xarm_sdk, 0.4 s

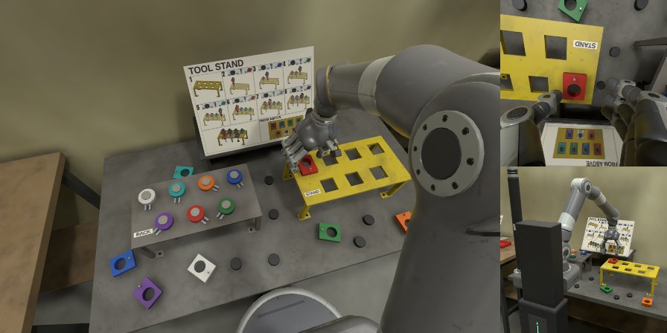R 590 -139 225, 2 3 -100, -3 100 3, 74, tips 0 -50 176, 30 47 178, 0 47 178, -30 48 178. Base. Camera 222 151 839, 52 -14 -84, -27 -96 0
arm.set_servo_cartesian([590.2, -138.6, 225.2, 178.4, 1.0, -178.1])
arm.set_gripper_position(414)
arm.move_thumb(0.0, -50.5, 175.8)
arm.move_index(30.3, 47.0, 178.3)
arm.move_middle(0.0, 46.9, 178.3)
arm.move_ring(-30.3, 47.5, 178.4)
base.move(0.0, 0.0, 0.0)

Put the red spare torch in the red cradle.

arm.set_servo_cartesian([576.4, -99.3, 250.5, 180.1, 0.1, -174.3])
arm.set_gripper_position(411)
arm.move_thumb(0.0, -49.6, 175.8)
arm.move_index(30.3, 47.4, 178.3)
arm.move_middle(0.0, 47.4, 178.4)
arm.move_ring(-30.3, 48.3, 178.4)
